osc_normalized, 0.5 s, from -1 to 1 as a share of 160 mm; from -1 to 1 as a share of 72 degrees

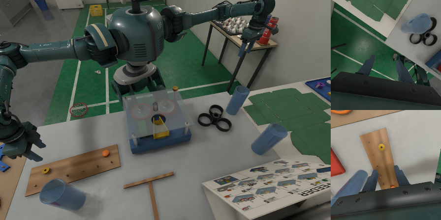R 239 -613 158, 0 0 -100, -92 38 0, 46. L 417 412 292, 0 0 -100, -7 -100 0, 60. Base. Camera 730 -407 693, -50 42 -76, 64 77 1

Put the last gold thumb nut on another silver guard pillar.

[-0.036, -0.289, -0.416, 0.003, -0.002, 0.242, 0.17, 0.000, 0.000, 0.000, 0.000, 0.000, 0.000, -0.09, 0.000, 0.000, 0.000]
